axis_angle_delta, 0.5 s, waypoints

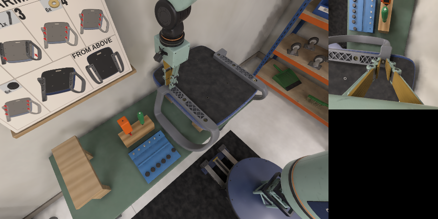R 213 -780 251, 0 0 -100, -1 -100 0, 20. Base. Camera 544 -409 841, -31 -39 -87, -78 63 -1

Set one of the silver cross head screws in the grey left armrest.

position: 0.7 0.8 2.0; rotation: 0.31 -0.93 -0.19 0.1; gripper: 2.0
base: 0.0 0.0 0.0
